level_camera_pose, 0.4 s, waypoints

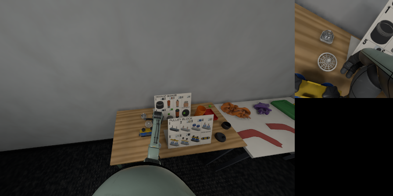R 68 877 521, -4 97 -24, 14 25 96, 55, tips 11 22 147, 30 96 150, 8 96 150, -13 49 79. Base. Head -5 43. Camera 976, 0 69 73, 100 0 0
R517719380496597476514525596055t500500500i500500500m500500500r500500500 B500500500 E500500

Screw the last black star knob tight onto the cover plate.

R512720377496597476513525596066t510489501m500501500r500500499
